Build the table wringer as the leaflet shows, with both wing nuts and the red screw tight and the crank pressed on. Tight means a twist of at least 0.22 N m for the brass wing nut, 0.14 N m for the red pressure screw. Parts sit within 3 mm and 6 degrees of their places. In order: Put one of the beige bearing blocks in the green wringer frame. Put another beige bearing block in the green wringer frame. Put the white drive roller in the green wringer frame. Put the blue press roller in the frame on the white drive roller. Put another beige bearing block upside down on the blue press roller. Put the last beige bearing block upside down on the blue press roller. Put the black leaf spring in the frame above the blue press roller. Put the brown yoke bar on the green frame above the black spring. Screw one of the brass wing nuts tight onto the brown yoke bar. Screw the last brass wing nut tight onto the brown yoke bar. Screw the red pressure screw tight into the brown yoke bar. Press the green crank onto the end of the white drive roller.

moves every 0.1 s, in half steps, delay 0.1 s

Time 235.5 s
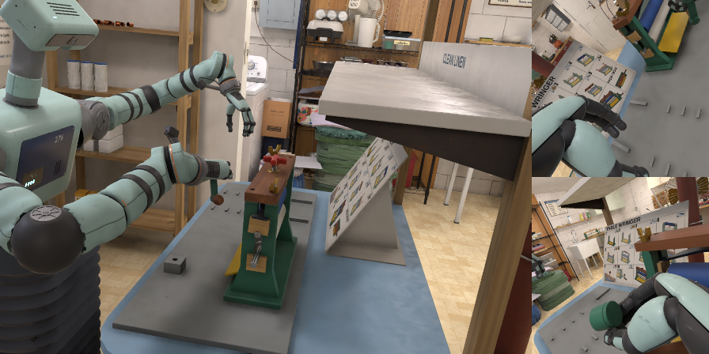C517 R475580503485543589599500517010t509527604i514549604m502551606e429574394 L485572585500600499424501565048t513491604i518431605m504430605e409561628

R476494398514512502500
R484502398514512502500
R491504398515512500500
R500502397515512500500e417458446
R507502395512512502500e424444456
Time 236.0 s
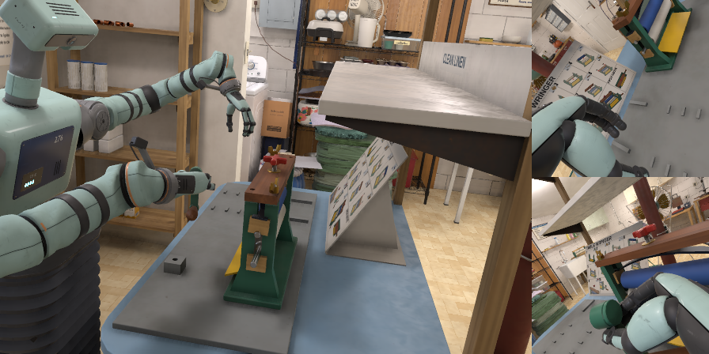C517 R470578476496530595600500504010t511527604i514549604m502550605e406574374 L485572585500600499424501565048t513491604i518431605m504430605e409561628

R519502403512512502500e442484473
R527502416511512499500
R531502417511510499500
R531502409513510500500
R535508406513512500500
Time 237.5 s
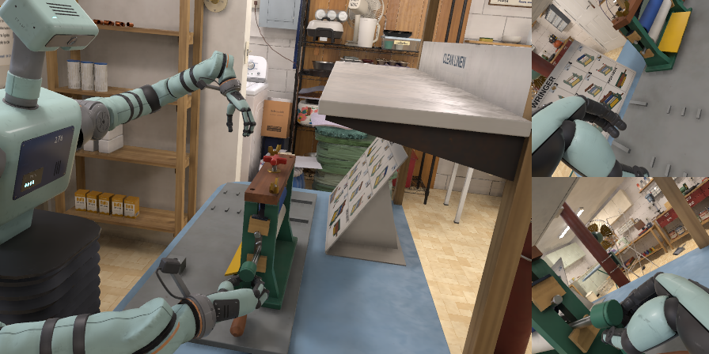C517 R501603425517508598599500483010t511527604i514549604m502550605e398607383 L485572585500600499424500565048t513491604i518431605m504430605e409561628

hold
hold
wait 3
R497496501
hold
hold
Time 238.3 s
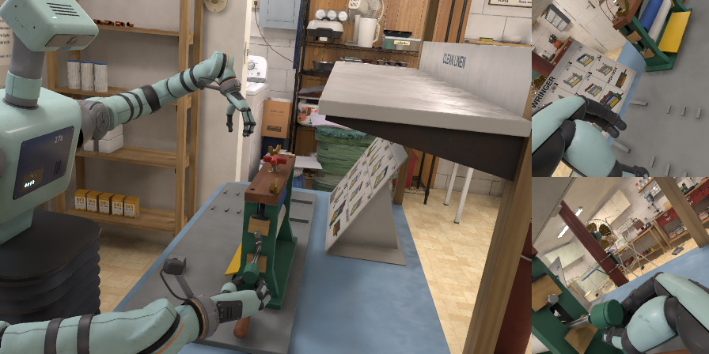C517 R501603426517509598599501483010t511527604i514550605m502550605e398607383 L485572585500600499424500565048t513491604i518431605m504430605e409561628

hold
R499496504493500502500
R498494508487502502500
R498492508485502501500
R498492508487502502500
R497494503491502501500
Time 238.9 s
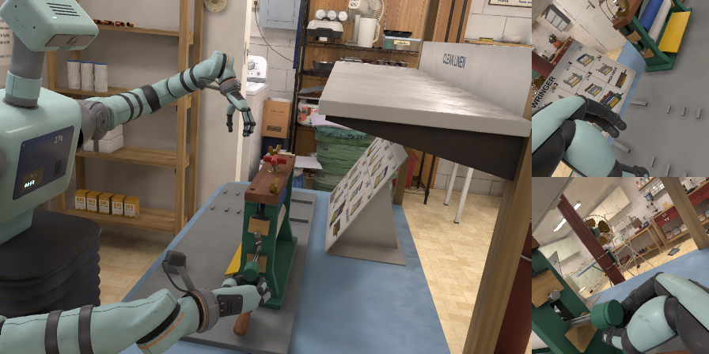C517 R502603427518517597598501482010t511527604i514550605m502550605e398603381 L485572585500600499424500565048t513491604i518431605m504430605e409561628

hold
R498496499
hold
hold
R497496501
R496496505497500501500
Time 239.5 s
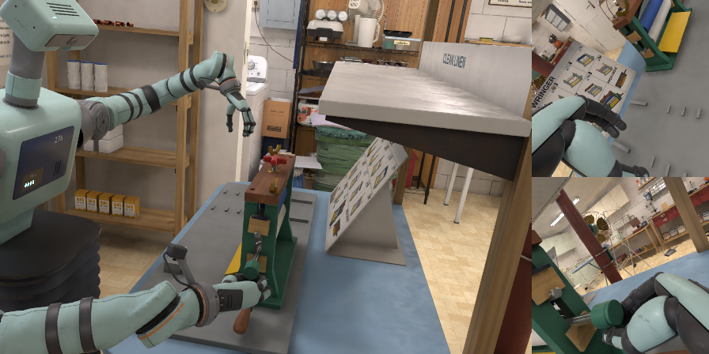C517 R502603428519520596598501481010t511527604i514550605m502550605e398601379 L485572585500600499424500565048t513491604i518431605m504430605e409561628

R498496508
R498496508498500499500e506492500
R499496508
R500496506
R499496504t502530486i502480491
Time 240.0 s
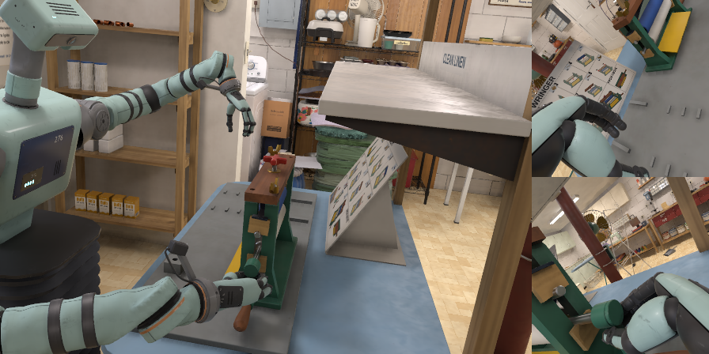C517 R502602429519522596598501481010t511527604i514550605m502550605e399600379 L485572585500600499424500565048t513491604i518431605m504430605e409561628

R497496501
hold
Rt503529486i499484493m501488494
Ri498485494
R497496503t505532484i498484493m502487493
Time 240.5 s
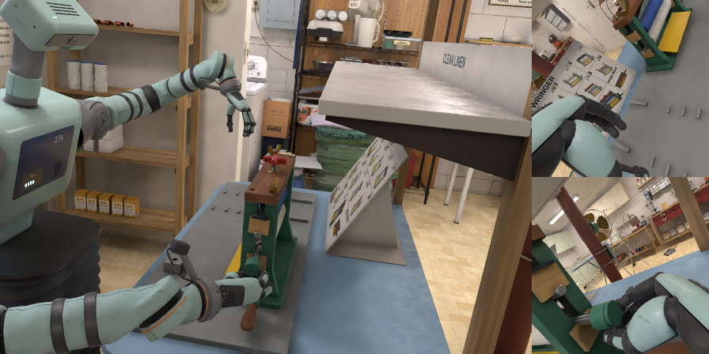C517 R502603430519522596598501481010t510528604i519549605m502551606e399599379 L486572585500600499424500565048t513491604i518431605m504430605e409561628

R499496510i498483492m502487493
R500496515m501486493
R498494514i495486494m500484491
R495492515t506532484i494490496
R497494516i495488495m503485493
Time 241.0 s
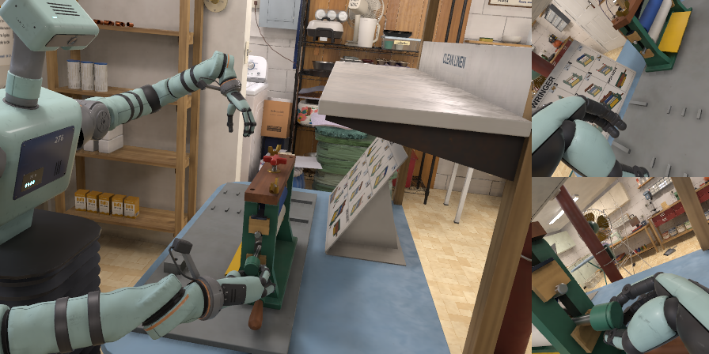C517 R503603431519522596598501481010t509528604i524547604m502552606e400599379 L486572585500600499424500565048t513491604i518431605m504430605e409561628

R499496516t508532484i498483493m504487494
R500496519
R501494521i496485493m501484492
Ri492488495m501483492
R496492518t508533483m501485492
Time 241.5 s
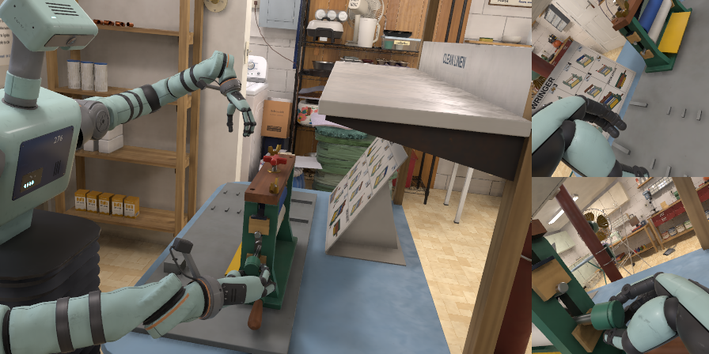C517 R503603432519522596598501480010t510528604i524547605m503552605e400599379 L486572584500600500424500565048t513491604i518431605m504430605e409561628

R498494512t510532483i496485493m502485493
R498496508t510532484i498482492
R499496504
R497494501
Rt509532483i495484492m503486493
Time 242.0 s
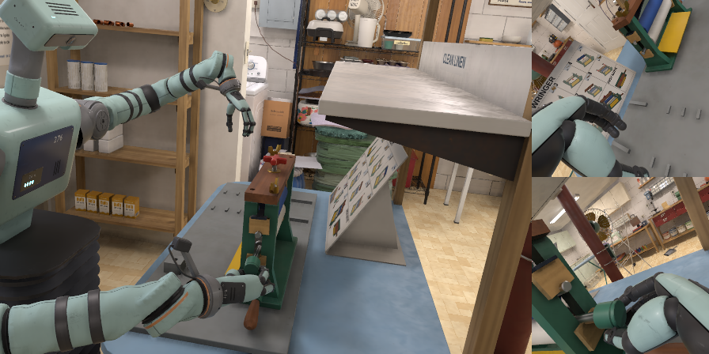C517 R503603432519522596598501481010t510528604i522548605m501552605e400599379 L485572585500600499424500564048t513491604i518431605m504430605e409561628

hold
hold
Rt510532483i496483492m502485493
hold
R498492506
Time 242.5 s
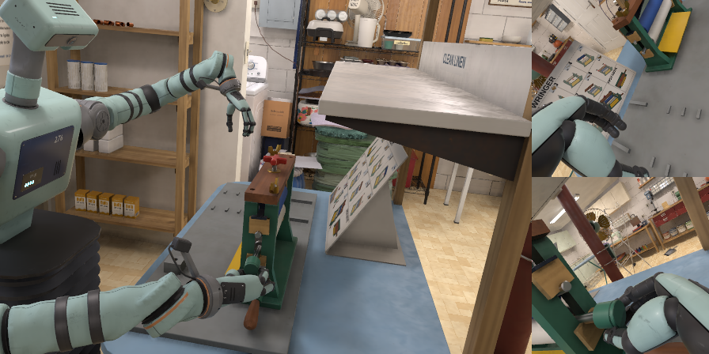C517 R502603432518522596598501481010t510528604i521548605m503552605e400599379 L485572585500600499424500565048t513491604i518431605m504430605e409561628

R497490510i493484492m500483492
R496490511
R496490513
R496490518t510533483i492484492m498482491
R496490520
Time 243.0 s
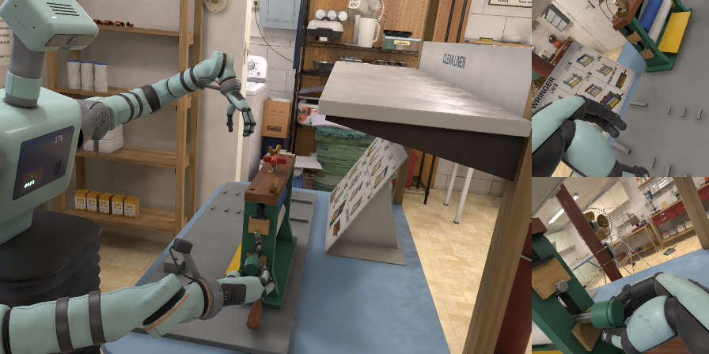C517 R503603432519522596598501481009t512528604i525547605m506552605e400599379 L486572584500600499424500565048t513491604i518431605m504430605e409561628

R497490522
R499488523i492483491
hold
Rt506520488i495484491m499497500
R499492496t507519489i497482490
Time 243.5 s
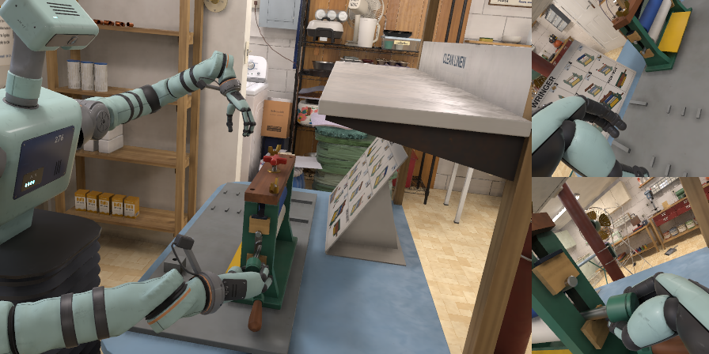C517 R503603435518522596598501481000t514540600i520544603m505540600e401599380 L485572585500600499424500564048t513491604i518431605m504430605e409561628

R499494491
R497494491t508521488m500496498
R497492489i499481490
R496492486
R497494484
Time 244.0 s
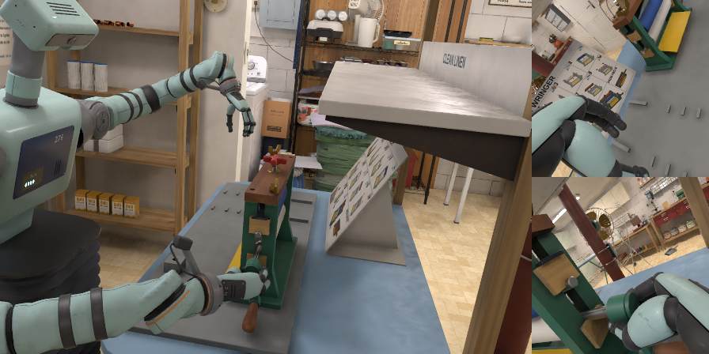C517 R502603435518522596598501481000t513539601i517544603m504540601e400600380 L485572585500600499424500564048t513491604i518431605m504430605e409561628

Rt507520489i499480489m500496499
Rm500496498
Ri499479488m500495498
hold
R497496501497500501500
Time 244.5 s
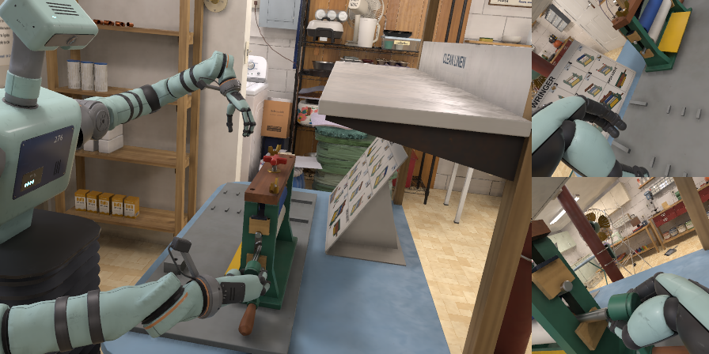C517 R502603433519522596598501481000t514540601i518544604m503539601e400600379 L485572585500600499424500565048t513491604i518431605m504430605e409561628

R496496501491500501500t506521489i499479488m502495497
R496496501487500502500
R497496503484498503500m501494497
R497498503484498503500m499495497
R495498503486500504500
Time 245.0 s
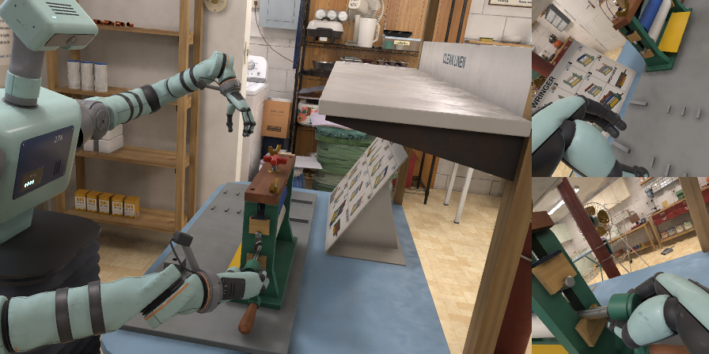C517 R502603433517530594598501481000t514539601i517545604m505539601e401595377 L485572585500600499424500565048t513491604i518431605m504430605e409561628

R496498501489500503500i499478488
hold
hold
R497496501494498500500
R497496501491494501500t505520489
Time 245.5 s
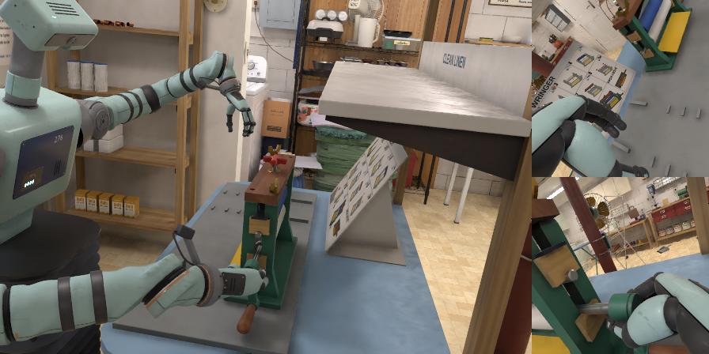C517 R502604433517538591598501481000t515539601i518544604m506539601e401591376 L485572585500600499424500565048t513491604i518431605m504430605e409561628

R497496503494494500500
R496496505496496501500t504520489
R498496506
R500496506i498478487
R498494506
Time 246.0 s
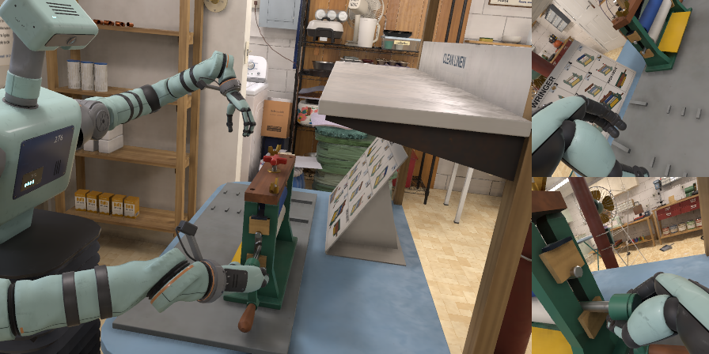C517 R502604434513543589599502485000t514539601i518544604m506539601e403589376 L485572585500600499424500565048t513491604i518431605m504430605e409561628

R498494506m499495497
R499496508
R499496508
Rt504519490
hold
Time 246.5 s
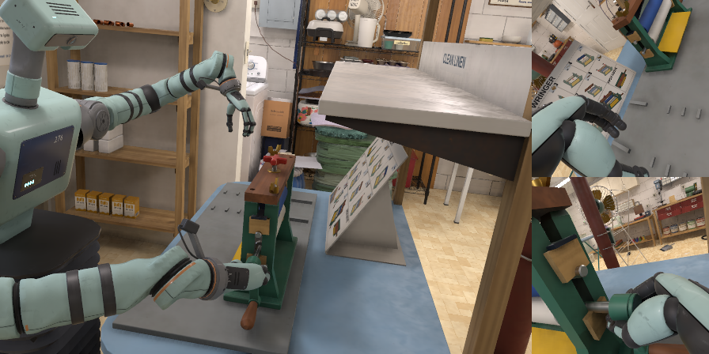C517 R502604436513543590599502485000t514539601i518544604m506539601e404589377 L485572585500600499424500565048t513491604i518431605m504430605e409561628

hold
Rt502510495i498488494m499497498
Rt500501500i500500501m500500501
Rt500499500i501501500m500501500
Rt500499500i502501500m501503501
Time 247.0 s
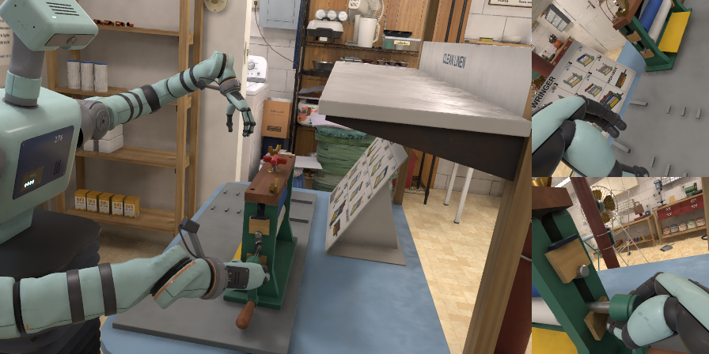C517 R502604436513543590599501485000t514538602i517546605m505538601e404589377 L485572585500600499424500565048t513491604i518431605m504430605e409561628

Rt500498500i501501499m501503500
Rt500497500i501502499m501505500
Rt499495501i500502500m501505501
hold
Rt498492501i500506500m501508502
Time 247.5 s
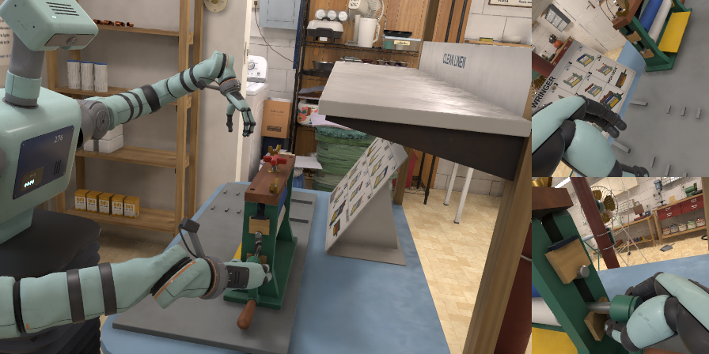C517 R502604436513543589599501485000t515534602i518548604m506543601e404589377 L485572585500600499424500565048t513491604i518431605m504430605e409561628

Rt499489502i500510501m500511503
Rt499489502i500510501m499512503
Rm497509502
Rt499496500i499504500m498505501
Rt500498500i499503500m498503501
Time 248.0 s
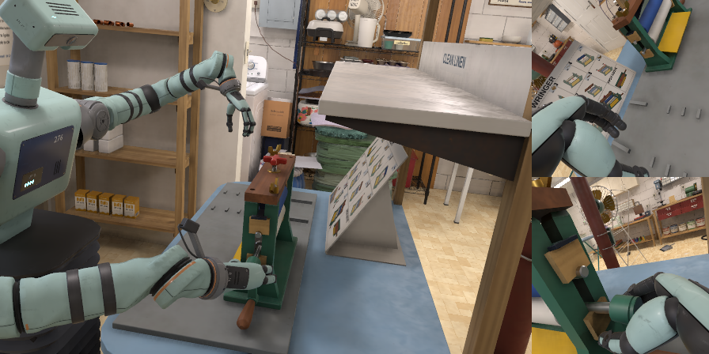C517 R502604436513543589599501485023t513522604i518558605m505557605e404589376 L485572585500600499424500565048t513491604i518431605m504430605e409561628

hold
Rt500499500i500499500
Rt500494500i500504500m500505500
Rt500492500i500506500m500507500
hold
hold
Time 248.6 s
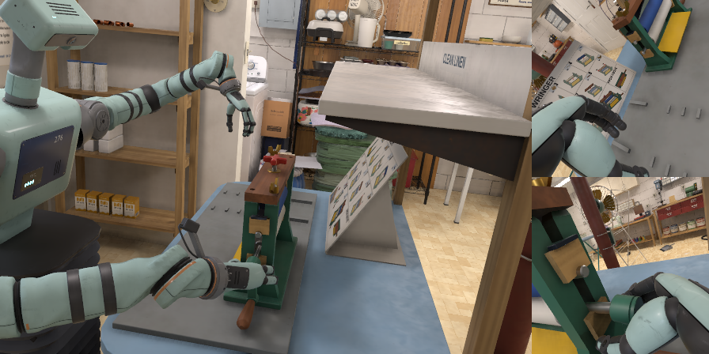C517 R502604436513543589599502485034t513516604i517563605m504563605e404589377 L485572585500600499424500565048t513491604i518431605m504430605e409561628

hold
hold
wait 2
R497496495503500499500
R496496486509500497500
R495494477518502497500
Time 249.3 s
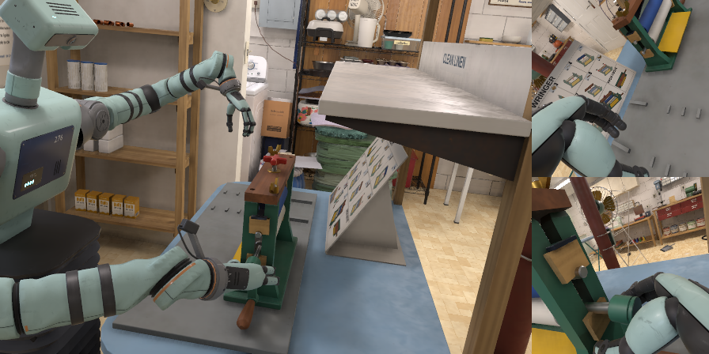C517 R502604436513541590599501485041t513513604i517566605m504566605e404589377 L485572585500600499424501565048t513491604i518431605m504430605e409561628

R492492466524502497500
R491488462527502494500t500501500i500499500
R495484465525504493500
R495482469523502495500t500503500m500499500
R494480473520502496500t500507499i500496499m500497499
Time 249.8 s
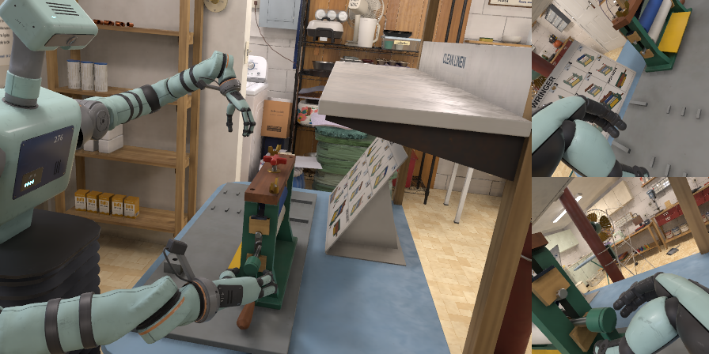C517 R501601428516522596599500483040t513513604i517566605m504566605e399599378 L485572585500600499424501565048t513491604i518431605m504430605e409561628

R493484481515502499500t500502500i500498500m500499500
R496490492t500499500
R497494497503500499500
Ri500501500
Rt500504500i500495500m500495500
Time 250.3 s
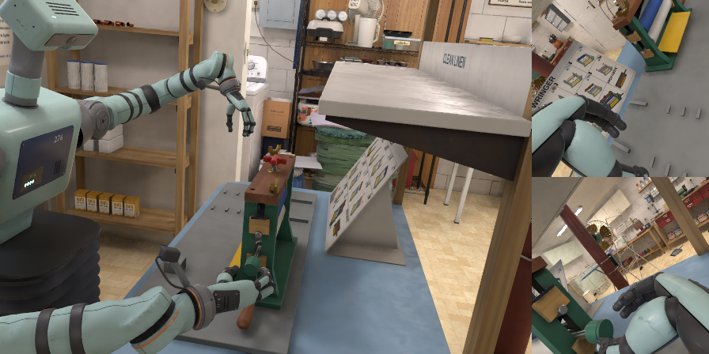C517 R500598423517511598598501483036t513516604i517564605m504564605e397602380 L485572585500600499424500565048t513491604i518431605m504430605e409561628

hold
Rm500495500
Rt500504500i500495500m500495500
Ri500495500m500495500
Rt500503500i500495500m500495500
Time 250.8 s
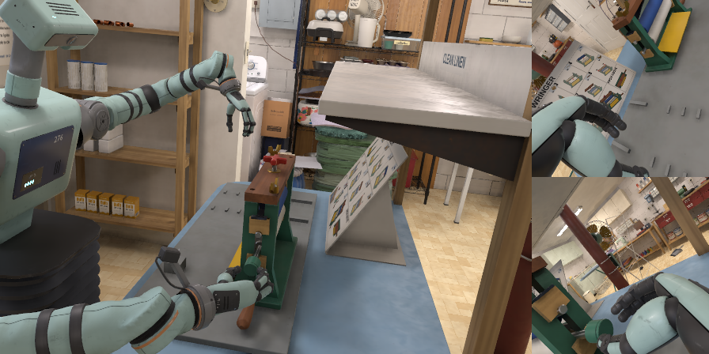C517 R500598423517511598598500483026t513520604i517558605m504558605e397602380 L485572585500600499424500565048t513491604i518431605m504430605e409561628

Rt500503500i500495500m500495500
Rt500504500i500495500m500495500
Rt500504500i500495500m500495500
Rt500504500i500495500m500494500
Rt500504500i500495500m500494500
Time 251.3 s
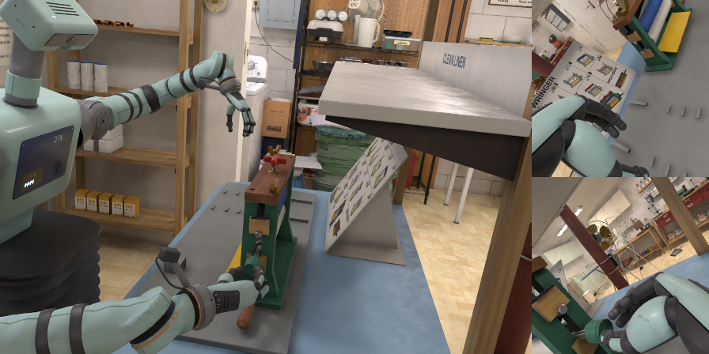C517 R500598423517511598598500483012t513525604i517549605m504550606e397602380 L485572585500600499424500565048t513491604i518431605m504430605e409561628

Rt500504500i500494500m500494500
Rt500504500i500494499m500495499
Rt500504500i500496499
Rt500504500i500498500m500498500
Rt499504500
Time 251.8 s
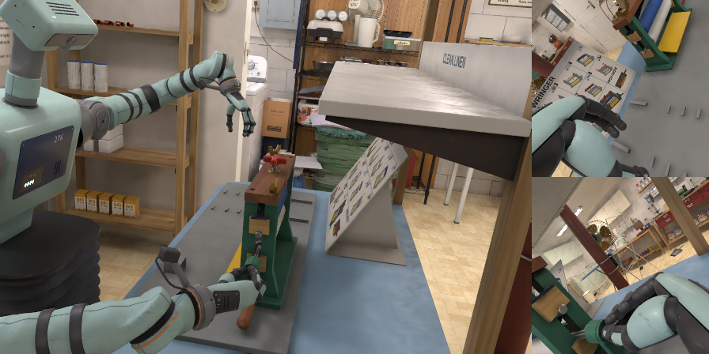C517 R500598423517511598598500483000t513531604i517542605m504542605e397602380 L485572585500600499424500565048t513491604i518431605m504430605e409561628

Rt499505500
Rt500504500
Rt501509497i500493497m500497498
Rt502517493i499488495m500494497
Rt504528485i498481490m501491494
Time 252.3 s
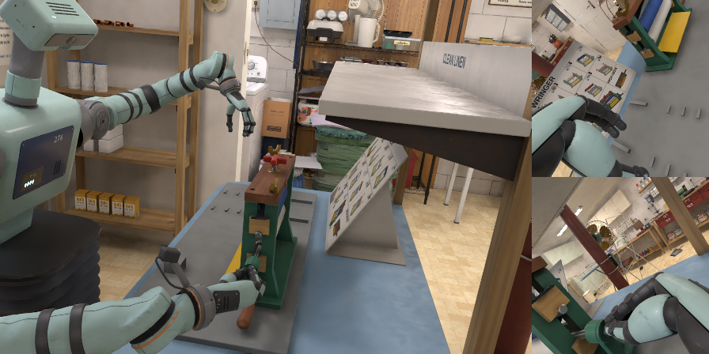C517 R500598423517511598598500483000t513534605i518542606m504541605e397602380 L485572585500600499424500565048t513491604i518431605m504430605e409561628

Rt505532480i497477487m501490493
R499498504m502491494
R501500511t506527483
R502500513t506526483e508496501
R501498511t506525484i498481489e506496500
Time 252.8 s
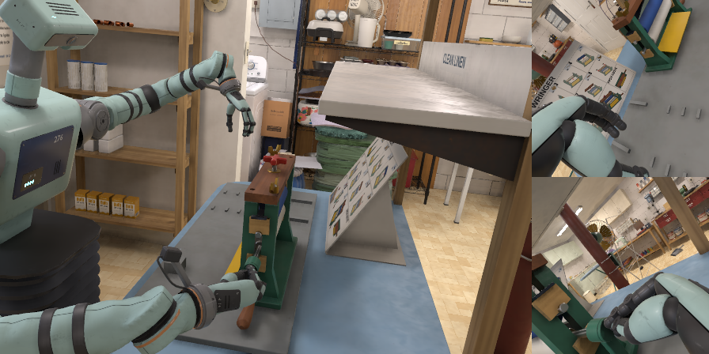C517 R501598425517511598598501483000t511541602i518538604m503539604e397603380 L485572585500600499424500565048t513491604i518431605m504430605e409561628

R499496510t506524485i498483489m502492495
R498496512t506523486i498483490
R498496514t506524484i498482489
R498496514t506526483i498481489m502491495
R498496512
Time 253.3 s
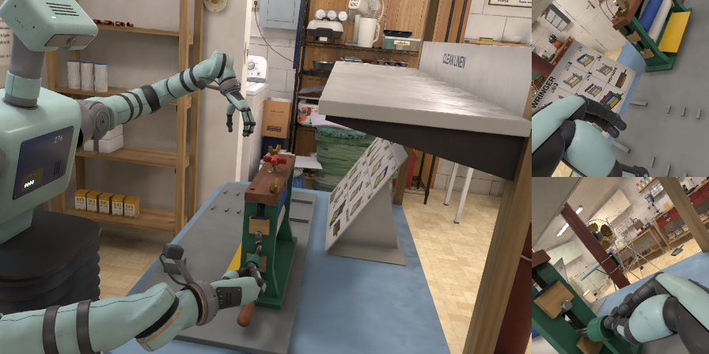C517 R501598427517511598598501482000t511541602i517538604m502539603e398602380 L485572585500600499424500565048t513491604i518431605m504430605e409561628

R499496510
R500498515
R499498516t506525484i498482489
R499498516
Rt506526483
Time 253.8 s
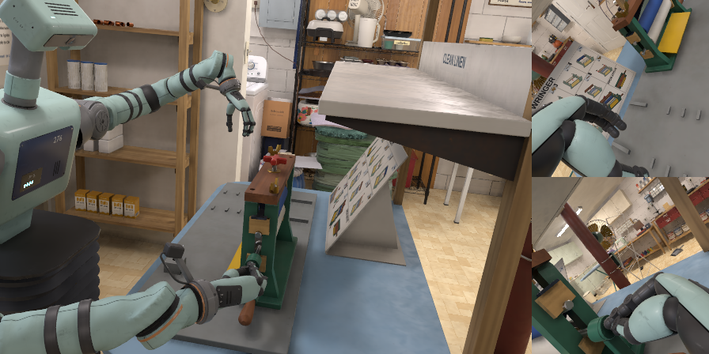C517 R501598428518510598598501482000t511541602i517537604m504540604e398602380 L485572584500600499424500565048t513491604i518431605m504430605e409561628

R499498516i498482489
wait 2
R497498510t506525484i498483490
R497498503t505523486i498484491m500492496
R497498497t505522487i498485491
R496498492t505521488m500493496
Rt503511494i499495497m499498498
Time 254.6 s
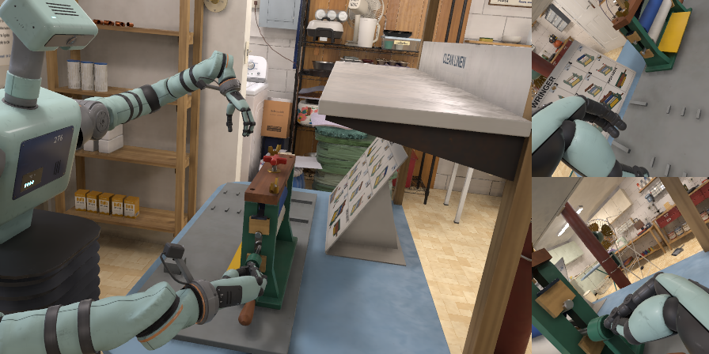C517 R501599428517511598598500483000t512541602i518538604m505540604e398602380 L485572585500600499424500564048t513491604i518431605m504430605e409561628

Rt501489501i501513501m499513501
R497496497t501474503i501527502m499522502
R496496499t501472503i501524501m500522502
Rt500478501i499517500m499515500
Rt500490500m499508500
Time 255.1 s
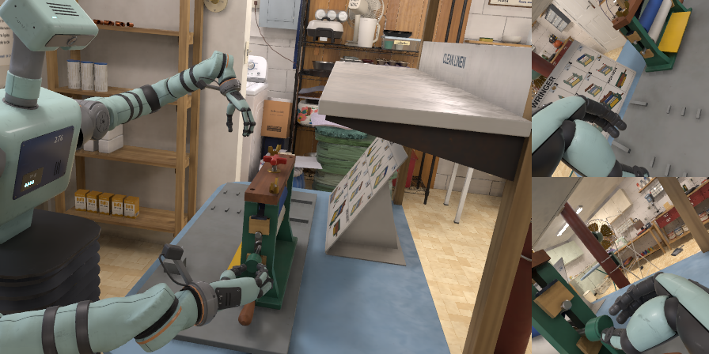C517 R501599427517511598598500483025t513522605i519560606m505558606e398602380 L485572585500600499424500565048t513491604i518431605m504430605e409561628

hold
hold
Rm500501500
R497496501
R501496511
R502496520
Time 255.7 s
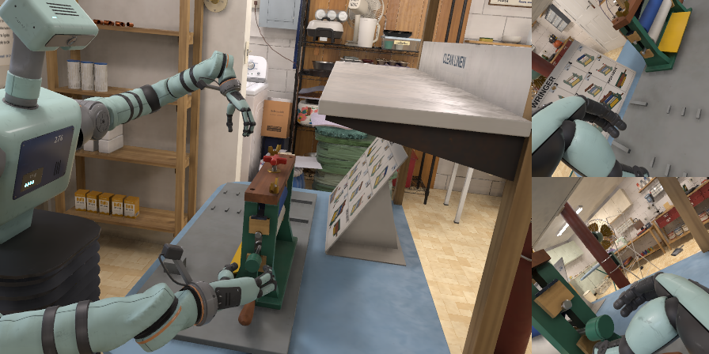C517 R501599427517511598598500483042t513512605i518566605m504567606e398602380 L485572585500600499424500565048t513491604i518431605m504430605e409561628

R503496524
R501498523
hold
R497496503
hold
